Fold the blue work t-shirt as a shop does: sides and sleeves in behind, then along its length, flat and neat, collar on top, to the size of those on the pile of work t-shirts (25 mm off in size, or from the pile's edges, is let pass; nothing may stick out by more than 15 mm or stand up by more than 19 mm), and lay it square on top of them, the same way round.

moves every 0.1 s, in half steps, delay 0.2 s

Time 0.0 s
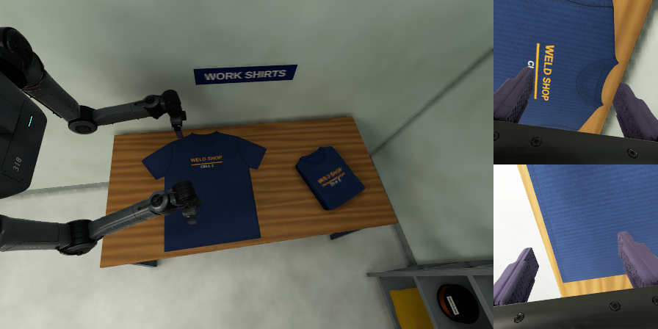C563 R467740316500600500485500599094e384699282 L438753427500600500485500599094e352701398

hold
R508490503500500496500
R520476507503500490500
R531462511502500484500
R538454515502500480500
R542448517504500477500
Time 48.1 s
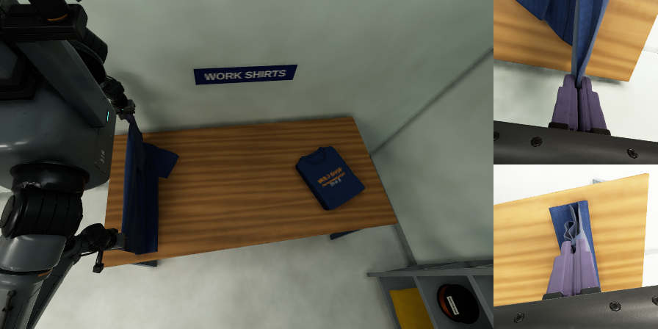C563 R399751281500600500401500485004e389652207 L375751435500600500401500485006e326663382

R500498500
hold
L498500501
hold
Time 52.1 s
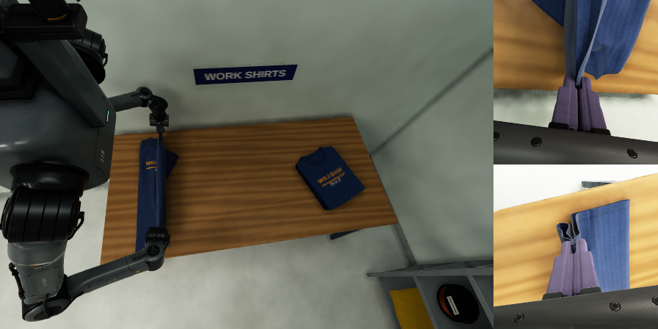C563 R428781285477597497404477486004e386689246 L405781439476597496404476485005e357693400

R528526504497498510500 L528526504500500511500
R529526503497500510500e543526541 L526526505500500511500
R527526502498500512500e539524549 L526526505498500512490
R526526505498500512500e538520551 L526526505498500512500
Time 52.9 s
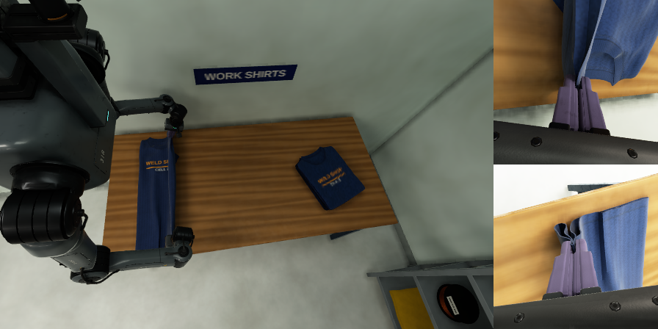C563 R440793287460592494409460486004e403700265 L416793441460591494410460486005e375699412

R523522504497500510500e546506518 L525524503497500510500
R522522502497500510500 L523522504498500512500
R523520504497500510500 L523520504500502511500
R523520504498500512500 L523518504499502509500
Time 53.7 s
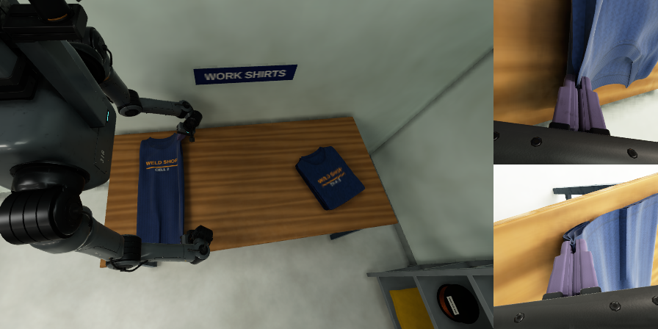C563 R450802289446584492417445488004e427701272 L426803442446584492417445488005e398699423

R519514503499500507500 L519514503499500509500
R519512503499500507500 L519512503499500509500
R516512502499500507500 L516512502499500507500
R516512502499500507500 L516512502499500507500
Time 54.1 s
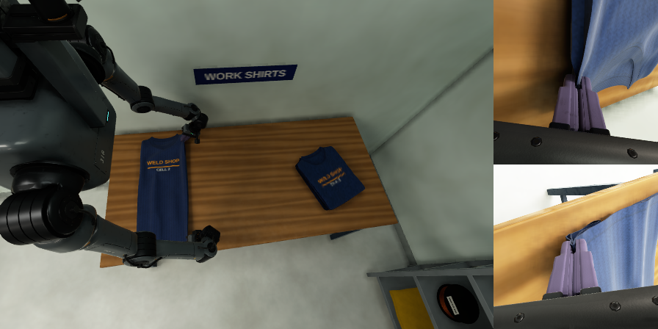C563 R454806290441580491421440488004e438698275 L431806443440580491421439488005e411697426

R513510501498498505500 L514510503500500506500
R509504501499498503500 Le543482504
hold
hold
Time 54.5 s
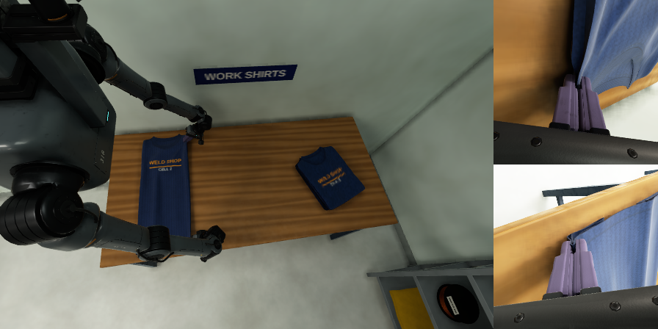C563 R457808290437577490424436488004e447695278 L434808444436576491424436488005e424692428

R500500500
hold
hold
hold
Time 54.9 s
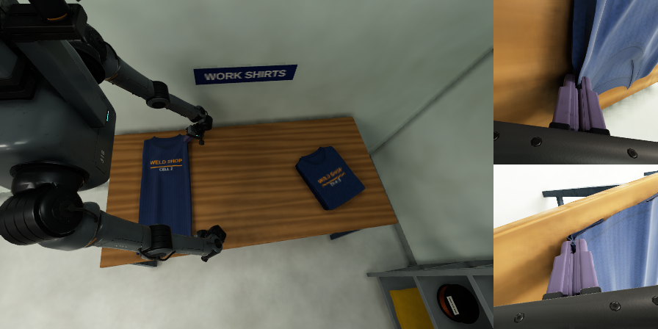C563 R457808290437577490424436488004e447695278 L434808444436577491424436488005e424692428

R500500500500500500518 L500500500498500501517
R500500500
hold
hold
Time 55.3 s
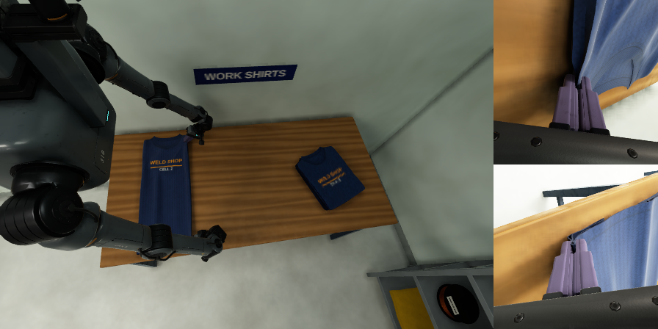C563 R457808290437577490424436488004e447695278 L434808444436576490424435489005e425692428

hold
hold
hold
hold
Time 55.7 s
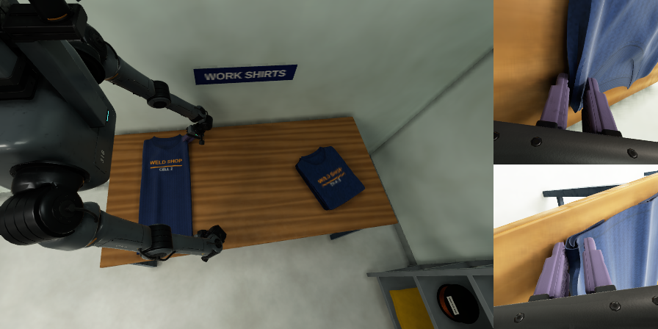C563 R457808290437577490424436488022e447695278 L434808444436576490425435489022e425692428

hold
R507496501501502502500 L509496501502500499500
R516490502501502502504 L516490502502500499504
R523486504 L523486504
R524482505500500500508 L523484504500500500508
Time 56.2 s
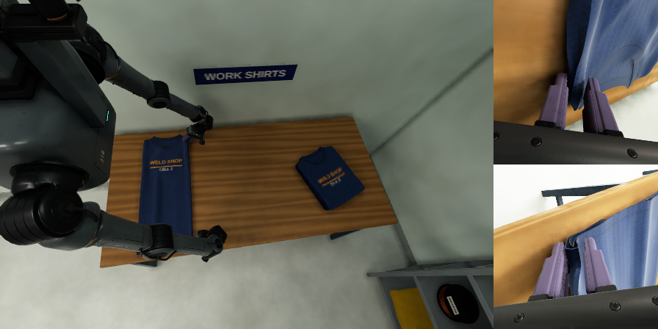C563 R459807290436576491425435489022e449694279 L436807444436577491424436488022e425692428

R524478505499500498500 L525478503499500498500
R525474503500500496514 L526474505500500496511
R523470504501500491500 L524470505501500491500
R525468503502500488505 L525468503502500488505
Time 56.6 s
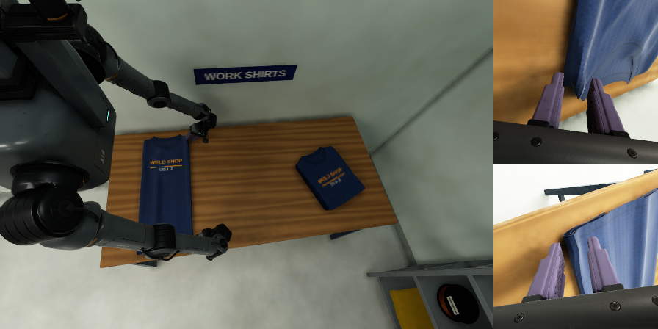C563 R464802291438578491423437489036e450694278 L441803445438578491423437488035e423693429

R526468505503500486500 L526466500503500486500
R530466505502500484505 L530466499502500484506
R528466506502500484500e461514505 L529468497501500482500
R527468508503500481505e453516511 L529468492503500481504
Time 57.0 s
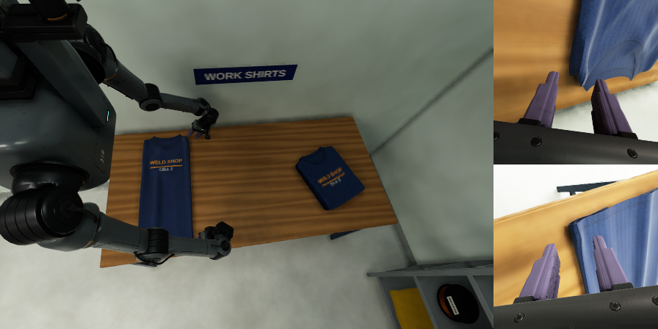C563 R470795292447584492417446488046e443697276 L447795445447584493417446487046e413696426

R526470511503500481500e450516514 L530468488502500480500
R527470508502500480504e450512514 L529470486502500480504
R526470511504500479500e453510511 L529472486502498480500
R521474509502500480500e457508505 L526474485502498480503
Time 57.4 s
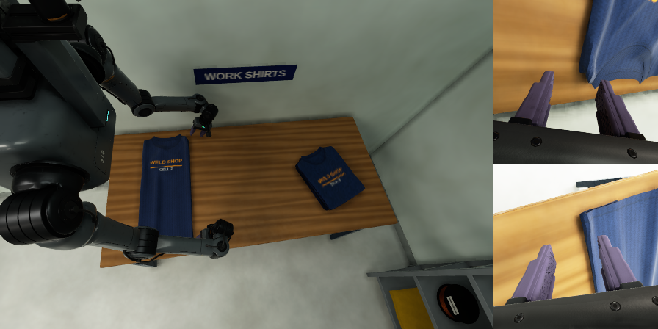C563 R477788294460591494410459487055e432700279 L454788443460592495409460486054e405699419

R518478508501500482500e463506500 L524476486501500482500
R516482508503500486500e472504496 L520480490503500486500
R512490504503500490500e486502497 L513490495501500491500
R503496501500500496506e495502498 L503498497
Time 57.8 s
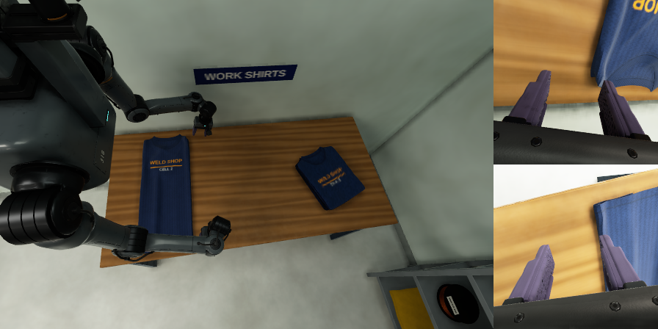C563 R481783296473596496405472486055e424701279 L459783440473596496405473485057e400701415

R500500500500500500500e498500501
Re500498500
R500500500500500500496
hold
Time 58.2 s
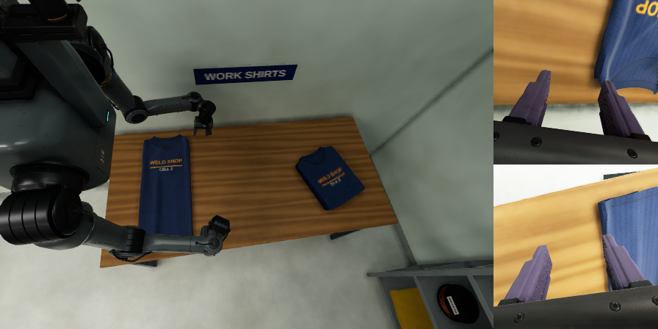C563 R481782296474596496405474486061e423701279 L460782440475597496405474485057e400701414

hold
R500500500500500500507
hold
R500500500500500500495 L498500501502500499495
R493504499501500497500 L493504503501500497500
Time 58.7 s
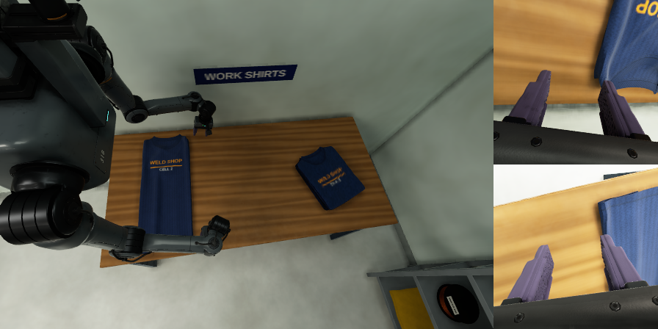C563 R481782296474597496405474486057e423701279 L460782440474597496405474485057e400701414

R484506498500500494487 L483506507500502496488
R476510495501500491500 L475510508501502493500
R476512495503500490480 L471512510503500490480
R474514494501500491500 L471514510501500491500
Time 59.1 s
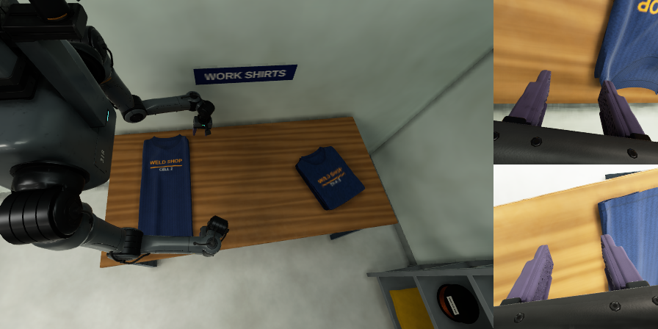C563 R479783296477597496404477486051e419701274 L457783441477597497404477486050e395701415

R474514494501500491492 L472514511500500489493
R474518494503500490500 L470518512502500488500
R472520494502500488493 L468520511503500490493
R469522493502500488500 L468522511503500490500
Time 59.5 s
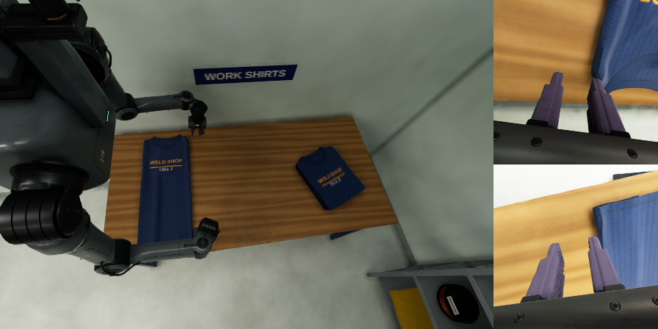C563 R474786295484599497402484485030e412700263 L451786443485599498402484485030e385700418

R470524495503500490493 L470524510500500489493
R472524494503500490500 L468524511500500489500
R472526494503500490494 L469526508503500490493
R472530494503500490500 L471530508503500490500
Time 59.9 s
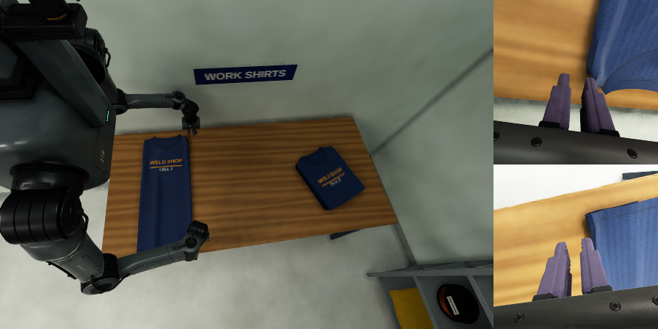C563 R467792293492600498401492485016e408697251 L444792445492600499401492485016e375697422

R474532495503500490500 L471532508501500491500
R481532495501500493500 L477532507501500493500
R485532495500500496500 L486532502500500496500
R495530498 L492532501
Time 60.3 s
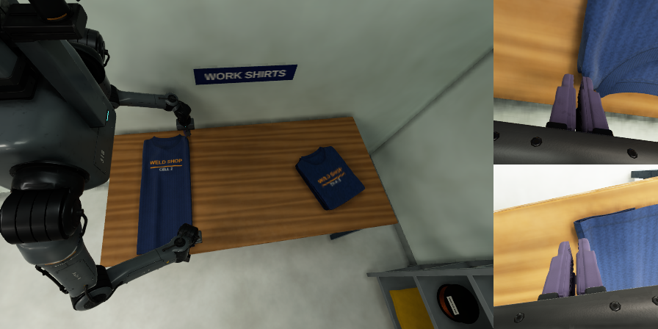C563 R461798292499600500401499485009e406694245 L437798447498600500401499485008e369695425

R497530499500500500503 L496530502
R498530501500500500503 L498528501e513502510
R498528501500500500503 L500528500
R500524500500500500503 L500524500
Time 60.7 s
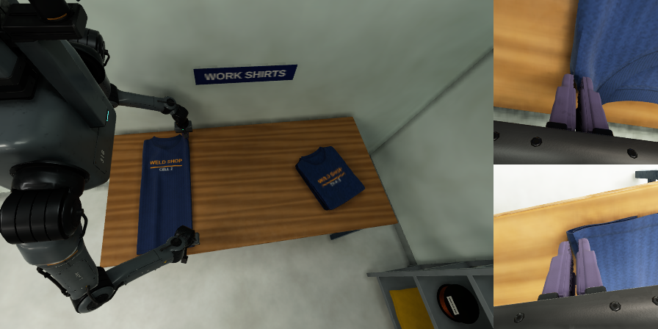C563 R460805292500600500401500485009e408695246 L436805447500600500401500485008e371695426

R500520500500500500503 L499520498500500500497
R500512500500500500503 L500512500
R501504502500500500496
R500500500
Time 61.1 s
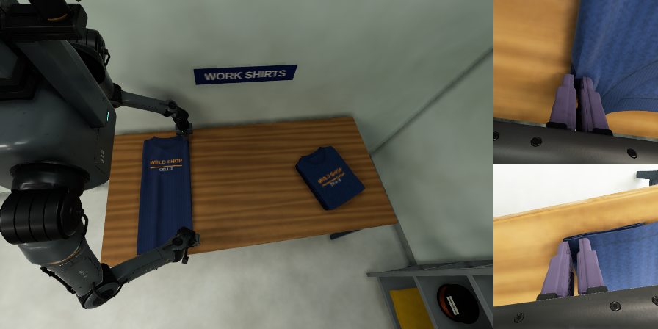C563 R459810292500600500401500485012e410695248 L436810447500600500401500485008e374695427

hold
L500500500500500500507
hold
hold
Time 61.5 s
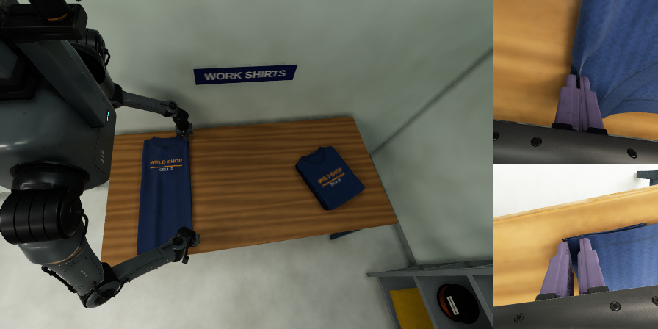C563 R459810292500600500401500485007e410696248 L436810447500600500401500485002e374695427

hold
hold
hold
hold
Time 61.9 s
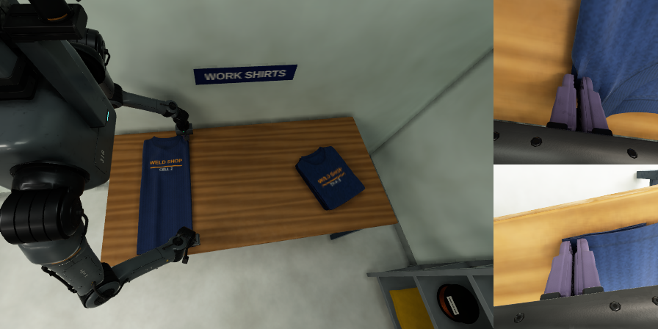C563 R459810292500600500401500485007e410696248 L436810448500600500401500485008e374695427

hold
R498500501 L499502498
hold
hold
L499500498
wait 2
R500504500 L500504500
L500510500
R500504500 L500510500
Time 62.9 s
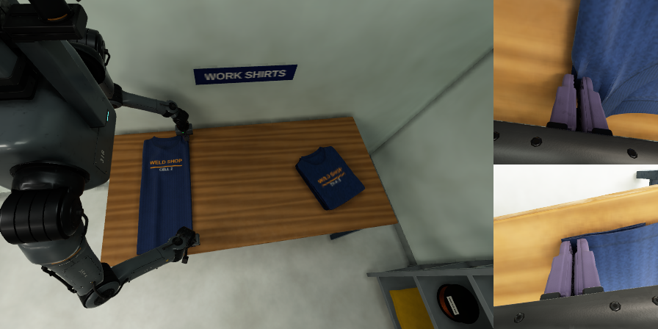C563 R459811292500600500401500485007e410696248 L436811447500600500401500485008e374696427

R500504500 L497510499
R500504500 L497510499
R499504498
R499506498
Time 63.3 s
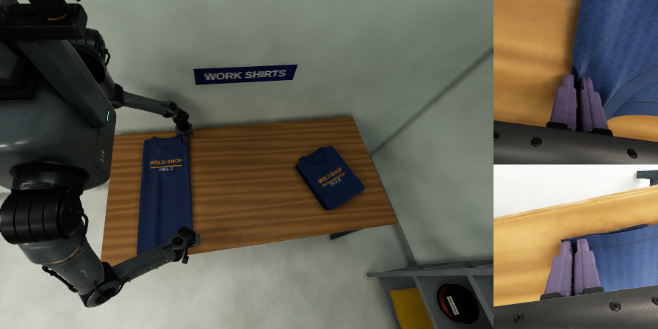C563 R459811292500600500401500485007e410696248 L436812447500600500401500485008e375696427

hold
R499506498
L499508498
hold
hold
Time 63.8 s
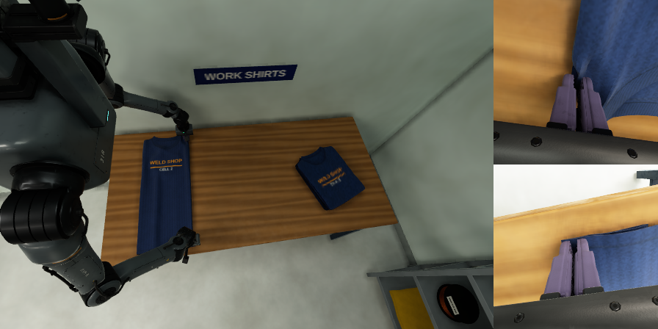C563 R459812292499600500401499485007e411696248 L436812447500600500401500485008e375696427

hold
R500492500501500497500 L500494500
R500480500501500497504 L500482500501498497505
R502468499 L500470500501498497503
R504460500500500500508 L504462500502500499507
R509460501 L511460500
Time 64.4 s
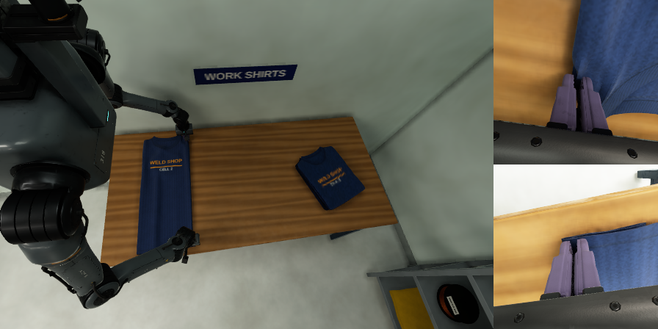C563 R459809292500600500401500485007e409695246 L436809447500600500401500485008e372695426

R512460502500500500509 L514460498500500500513
R518460508 L520460496
R527460513500500500509 L527460493500500500518
R533462517 L536462487
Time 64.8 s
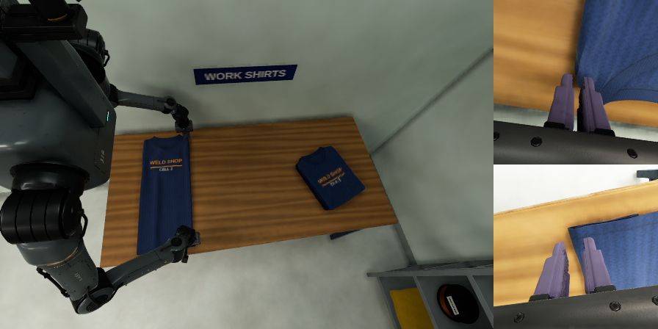C563 R461799292501600500401501485021e407694244 L438800447501600501401501485019e369695424

R538466519500500500509 L543466484500500500509e523508493
R539470521 L547470483e527510493
R540474523500500500507 L545472484500500500507e530510490
R535480518 L541478483
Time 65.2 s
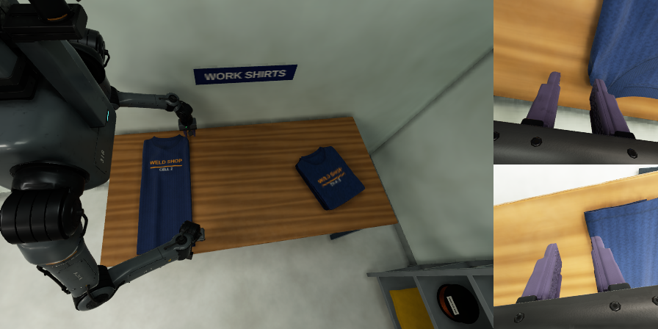C563 R469791296501600500401501485039e409696248 L446792444501600501401501485039e373696422

R532484515 L535486486
R517492510 L520492492
R506498504 L506498498
hold
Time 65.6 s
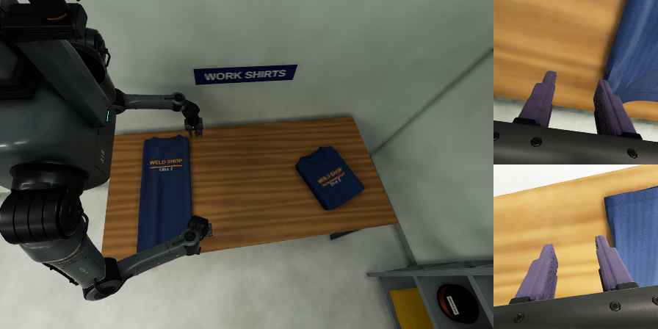C563 R476787300501600500401501485046e412697253 L455787441501600501401501485046e378698420

hold
hold
hold
R502498506500500500505 L506498482498500501505
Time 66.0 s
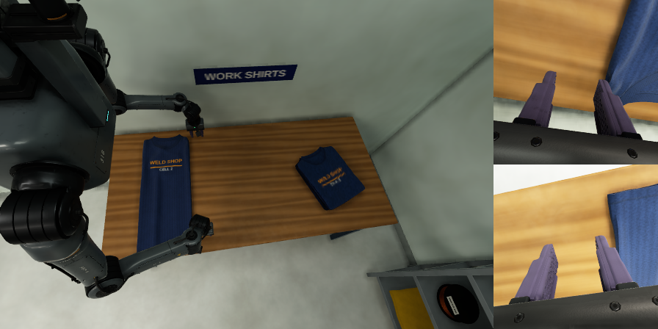C563 R476787300501600500401501485046e412697253 L455787441501600501401501485046e378698420

R503496514500500500504 L512496465498500501504
R505494517 L516494450
R505494522500500500507 L515494446500500500507
R505494524 L517494441
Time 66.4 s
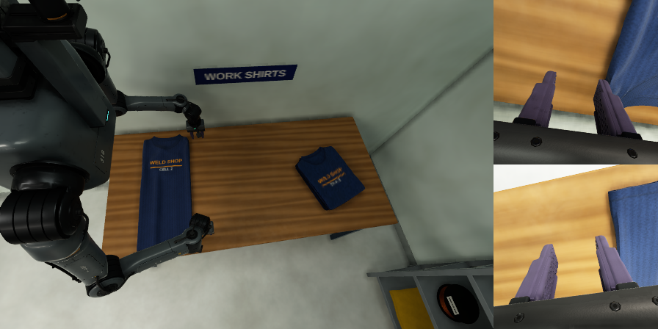C563 R477787302501600500401501485046e413698255 L457787436500600500401500485046e378699417

R508492525500500500506 L520492433500500500506
R507492527 L522490428
R508492529500500500510 L524492427500500500506e513504495
R508492531 L524492426e516504498
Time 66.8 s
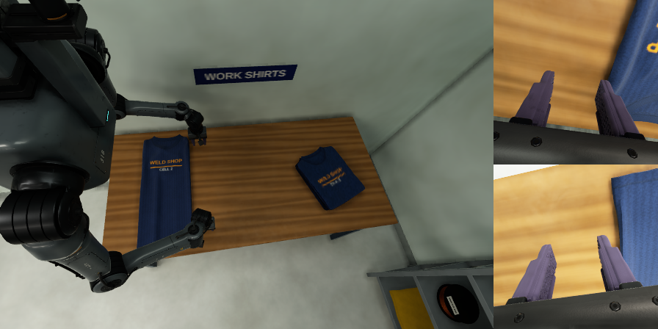C563 R478785307501600500401501485054e414699258 L461785422500600500401500485056e379699414

R508490531500500500503 L524490426500500500503
R508490529 L523492424
R507492527501500502503 L524492426500500500503
R508492529 L522492428
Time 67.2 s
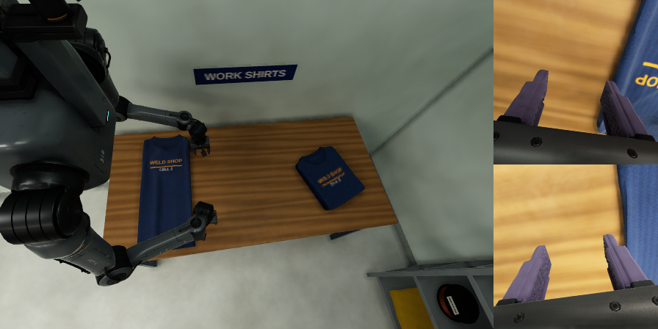C563 R480783314501600500401501485063e416700262 L466783405500600500401500485063e383700413

R507492527 L519492431498502501500
R506494526 L519492436
R505494522500500500504 L518492443500500500504
R506494519 L515494453
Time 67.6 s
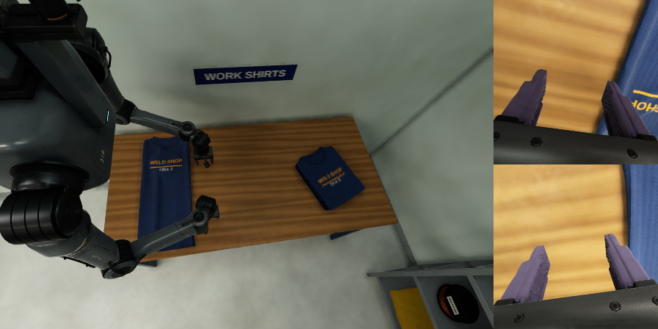C563 R481781320500600500401500485066e419701267 L471781390500600500401500485066e388701409

R504496516 L512496461
R502498510 L507498475
hold
hold
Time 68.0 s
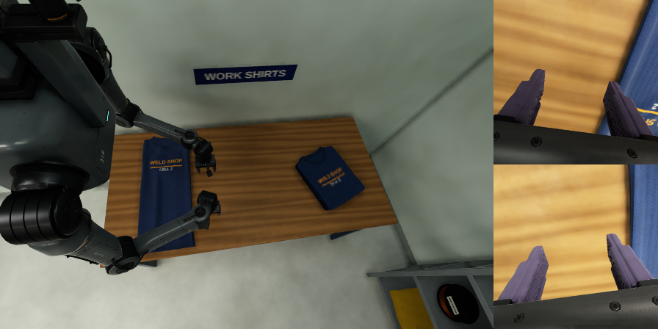C563 R483780324500600500401500485070e420701269 L474780380500600500401500485070e392702408

hold
hold
B499499503
B498497509
B498495517
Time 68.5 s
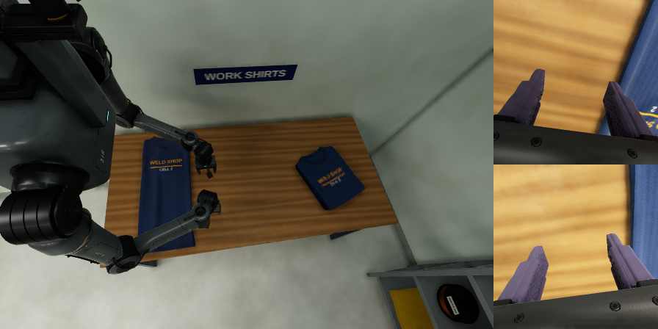C563 R482780324500600500401500485070e420701269 L474780380500600500401500485070e392702407

B497493523
B496491530
B495489536
B495487542
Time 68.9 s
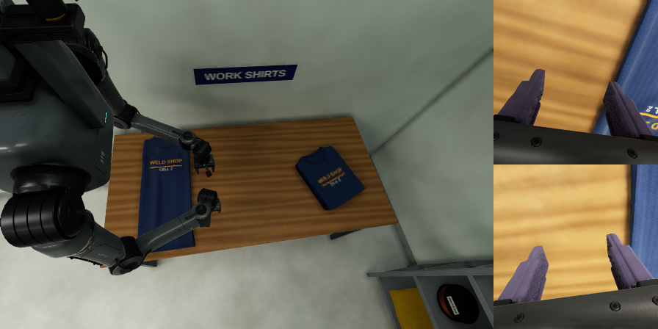C563 R482780327500600500402500479070e424701268 L471780382500600500402500479070e386702404

B495485547
B494483553
B493482558
B493481563
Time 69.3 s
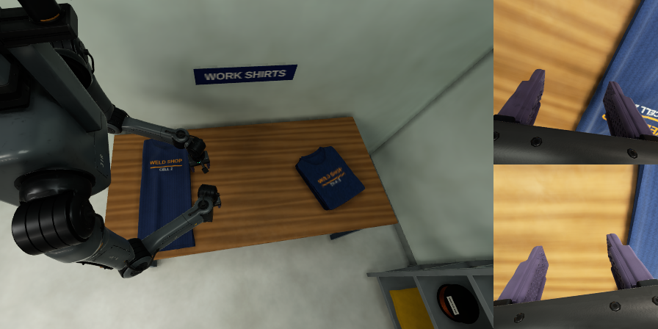C563 R482780332500600500406500467070e433701266 L463780385500600500406500466070e376702395

B493479567
B492478571
B491477574
B491476577
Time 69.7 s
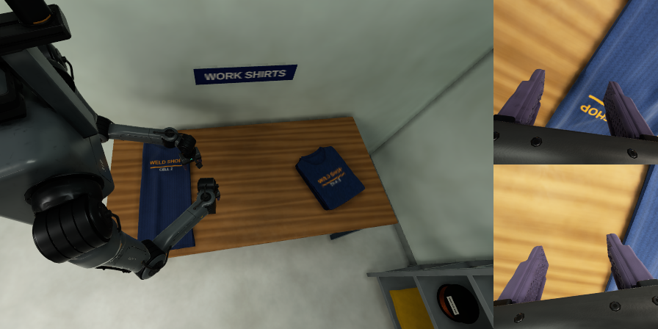C563 R480780341500600500414500449070e445701266 L451780389500600500414500448070e363702381

B491475580
B492475581
B492475582
B491474583
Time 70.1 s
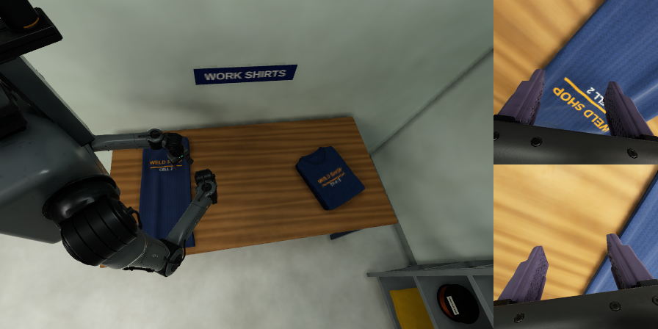C563 R476780350500600500429500430070e460701269 L436780390500600500429500429070e353702361

L500500500 B490474583
B491474583
B491474582
B491475580
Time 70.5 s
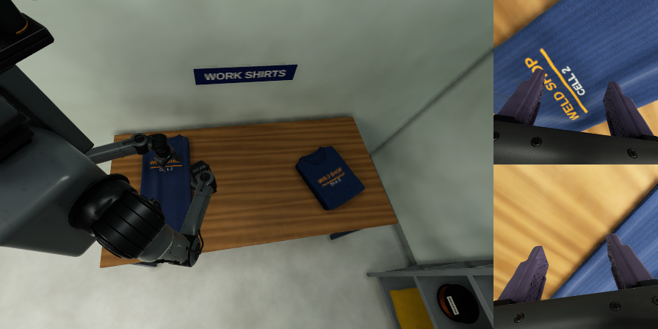C563 R469780358500600500449500414070e474701276 L420780387500600500449500414070e347702338

B491476579
B492476576
B492477573
B492479569
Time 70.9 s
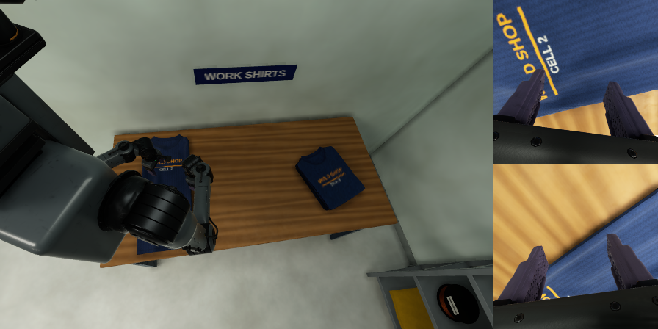C563 R460780364500600500472500404070e485701286 L406780380500600500472500404070e347702315

B493480565
B493481560
B493482556
B494484551
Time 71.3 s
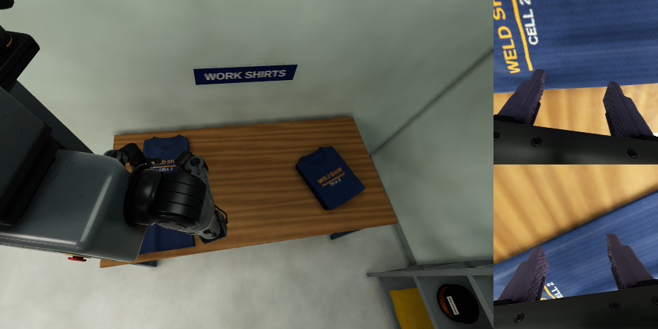C563 R452780368500600500492500400070e493701296 L396780372500600500492500400070e351702297

B495486545
B496488539
B496490533
B496492527
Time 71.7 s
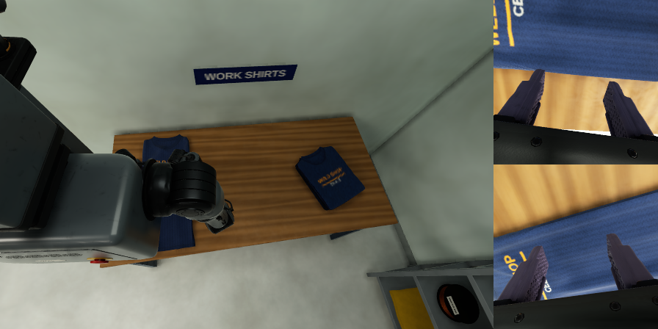C563 R446780369500600500507500400070e497701304 L390780365500600500508500400070e357702284

B497494521
B499496513
B500498506
hold
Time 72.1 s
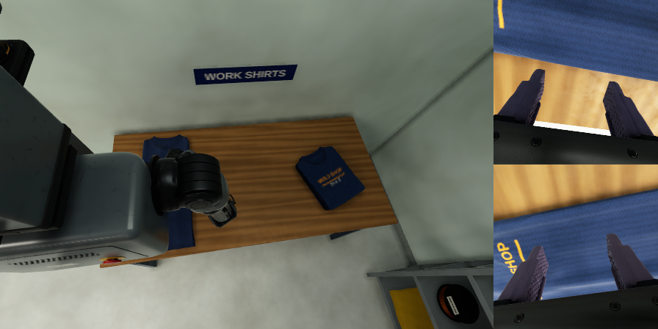C563 R443780369500600500515500401070e498701307 L387780361500600500515500401070e360702279

hold
hold
R500502500 L500502500
R500512500 L500512500
R500522500 L500522500
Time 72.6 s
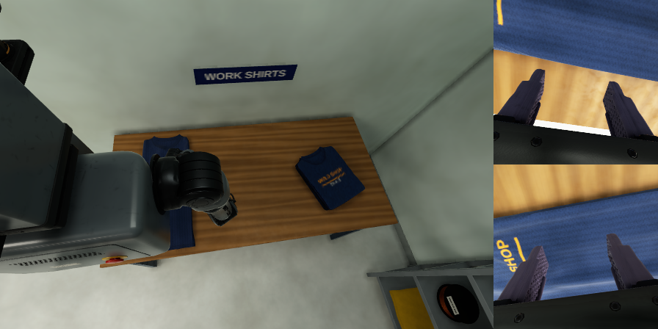C563 R443780370500600500516500401070e498701308 L387780361500600500516500401070e360702279

R502530499 L500532500
R502536499 L502538499
R500542500 L501542497
R499544498 L502544499
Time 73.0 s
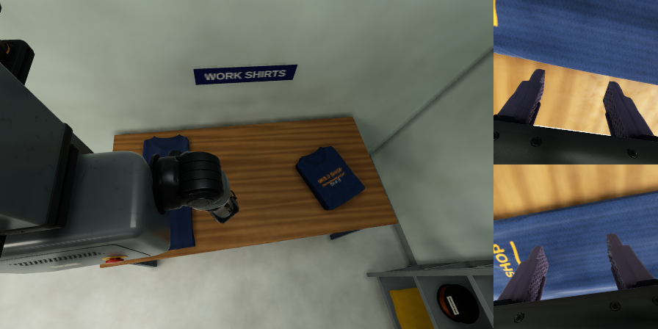C563 R443787370500600500516500401070e500700311 L387787361500600500516500401070e359702281

R499546498 L500546500
R501548497 L502546499
R502546499 L502546499
R500544500 L502546499
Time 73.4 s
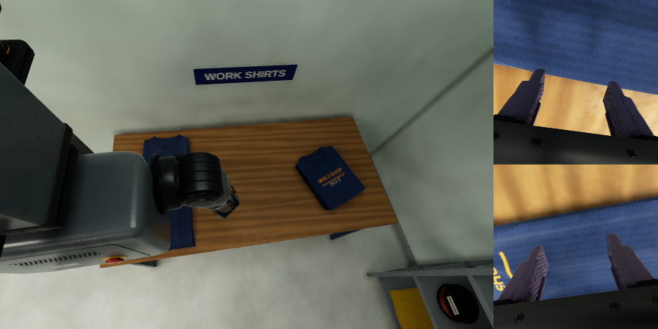C563 R443797369500600500515500401070e499700316 L388797361500600500516500401070e359702286

R500542500 L502542499
R501538497 L502538499e502498525
R501532497 L502532499
R499526498 L499526498500502500500
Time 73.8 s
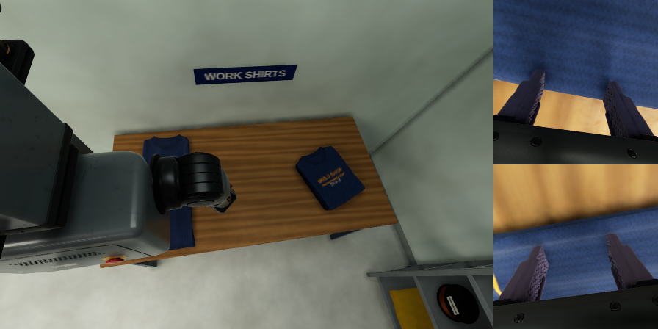C563 R443807369500600500516500401070e496700320 L388807361500600500516500401070e360701291

R497514499 L502514499
R500504500
hold
hold
